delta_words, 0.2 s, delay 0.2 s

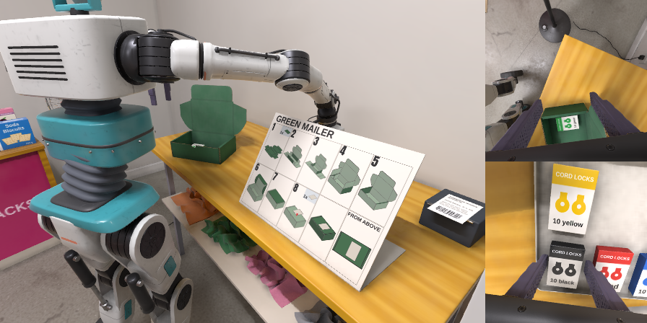R 326 463 956, 19 98 7, -34 0 94, 70. L -374 259 1238, 0 100 0, 39 0 92, 90. Base. Camera 1264, -1 42 91, 100 3 0

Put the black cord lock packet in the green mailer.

R right 0 tipaway 0 close 25 B500500500
